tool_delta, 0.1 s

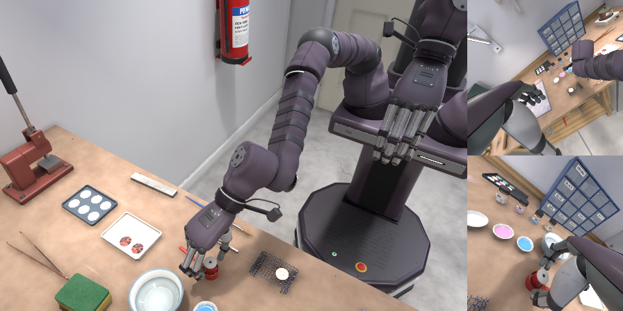R -52 679 399, -9 100 -4, -73 -9 -67, 45, tips 15 12 140, 24 72 141, 7 72 140, -9 32 70, -23 32 63. L 305 423 526, 0 100 0, 54 0 84, 114, tips 15 24 137, 21 -109 141, 4 -109 141, -13 -110 136, -28 -111 118. Camera 719, 0 67 74, 100 0 0

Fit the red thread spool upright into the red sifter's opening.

R499501486500500500501t500500500i501499500m500500500r500500500l500500500 L500500500500500500500
